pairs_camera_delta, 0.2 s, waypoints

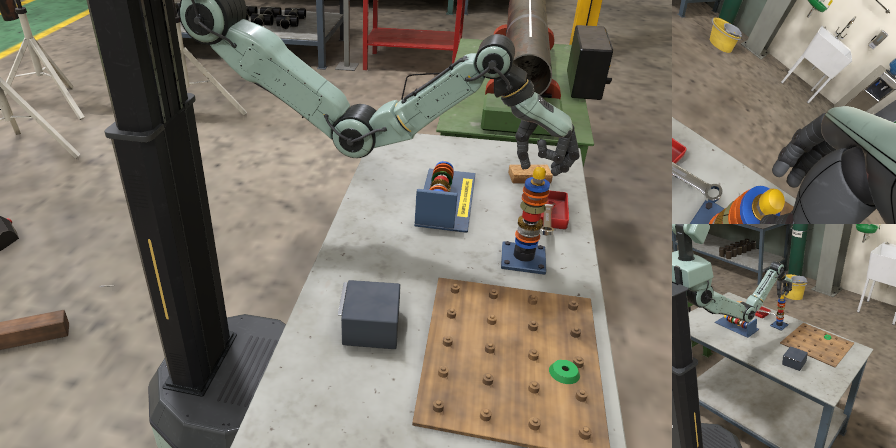R 438 -129 1326, 2 83 56, 96 14 -24, 42, tips 19 26 149, 31 86 150, 8 87 150, -13 48 80. Base. Camera 894, -2 -83 -56

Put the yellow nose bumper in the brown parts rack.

position x=+0 y=+12 z=+8 rotation rx=+0.0 ry=+0.0 rz=+0.0 thumb thumb_x=+0 thumb_y=+0 thumb_z=-1 index index_x=+0 index_y=+0 index_z=+0 middle middle_x=+0 middle_y=+0 middle_z=-1 ring ring_x=+0 ring_y=+0 ring_z=+0 | base forward=+1 left=+0 turn_left=+0.0
